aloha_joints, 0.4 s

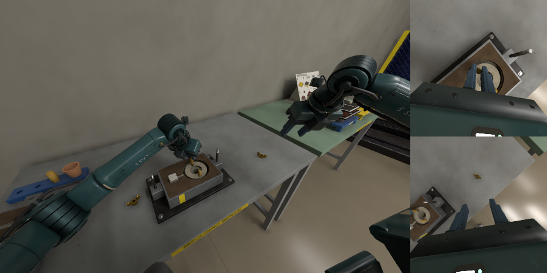R joints 86 88 -60 122 -97 95 49, 403 -413 242, 42 -12 -90, -29 -96 -1, 48. L joints 66 2 -60 82 -133 88 27, 536 -91 106, 36 -29 -89, -61 -79 1, 12. Torso joints 381. Base. Camera 115 -25 479, 80 -24 -55, -28 -96 0
[1.143, 0.034, -1.050, 1.433, -2.330, 1.529, 0.477, 0.11, 1.494, 1.528, -1.047, 2.121, -1.686, 1.657, 0.849, 0.44, 0.381, 0.000, 0.000, 0.000]

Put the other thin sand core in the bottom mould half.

[1.115, 0.040, -1.070, 1.428, -2.348, 1.496, 0.475, 0.07, 1.494, 1.528, -1.047, 2.121, -1.686, 1.657, 0.849, 0.44, 0.381, 0.000, 0.000, 0.000]
